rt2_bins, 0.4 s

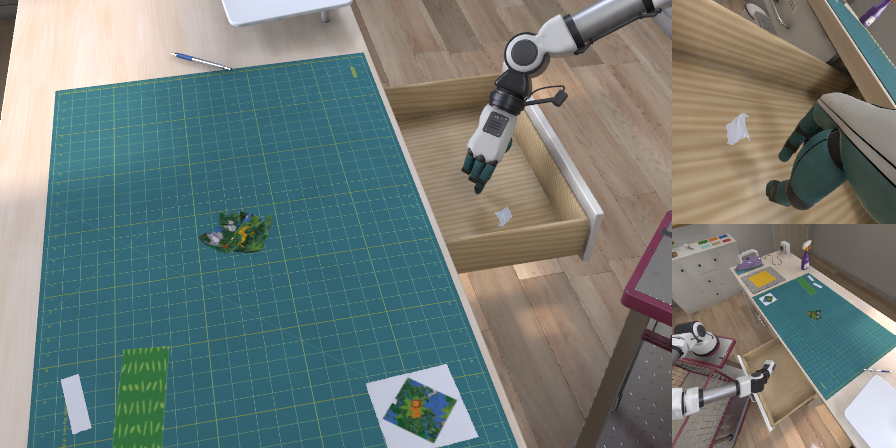R 217 -572 817, 5 -13 -99, 99 10 4, 14, tips 15 27 124, 15 67 125, 6 44 74, -10 40 66. Camera 1279 -161 1832, -58 -40 -71, -56 83 -2

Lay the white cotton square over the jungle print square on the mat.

0 123 119 126 119 133 184 218 128 128 128 128 128 128 128 128 128 128 128 128
